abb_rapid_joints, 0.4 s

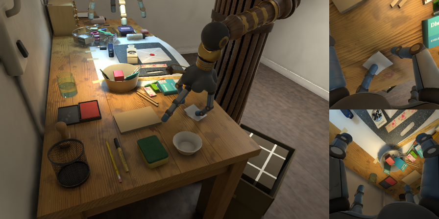R joints 18 45 -81 92 44 -98 -22, 582 73 277, 0 0 -100, 0 100 0, 195, tips 0 -110 179, 109 0 179, 0 109 179, -109 0 179. L joints -52 -28 58 90 34 -73 103, 400 445 25, 7 -16 -98, 41 -90 17, 57, tips 0 37 179, 146 0 157, 0 -40 179, -146 0 157. Torso joints 623. Camera 754 1012 489, -32 -74 -60, -93 36 5
T_ROB_R: MoveAbsJ [17.7,44.6,-81.4,92.1,44.4,-97.6,-22.3], vmax, fine, tool0;
T_ROB_R: g_MoveTo 195.4;
T_ROB_R: Set_thumb [0.0,-109.6,178.9];
T_ROB_R: Set_index [109.4,0.0,179.0];
T_ROB_R: Set_middle [0.0,109.4,179.0];
T_ROB_R: Set_ring [-109.4,0.0,179.0];
T_ROB_L: MoveAbsJ [-52.3,-27.6,58.0,89.8,33.9,-72.8,102.9], vmax, fine, tool0;
T_ROB_L: g_MoveTo 57.1;
T_ROB_L: Set_thumb [0.0,37.0,178.7];
T_ROB_L: Set_index [146.2,0.0,157.2];
T_ROB_L: Set_middle [-0.2,-39.7,179.0];
T_ROB_L: Set_ring [-145.9,0.0,157.4];
Set_torso [623.0];

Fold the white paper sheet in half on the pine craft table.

T_ROB_L: MoveAbsJ [-50.7,-27.7,61.0,87.1,43.2,-71.6,95.2], vmax, fine, tool0;
T_ROB_L: g_MoveTo 50.4;
T_ROB_L: Set_thumb [0.0,32.5,177.7];
T_ROB_L: Set_index [143.2,0.0,159.2];
T_ROB_L: Set_middle [0.1,-33.6,177.1];
T_ROB_L: Set_ring [-143.9,0.0,159.4];
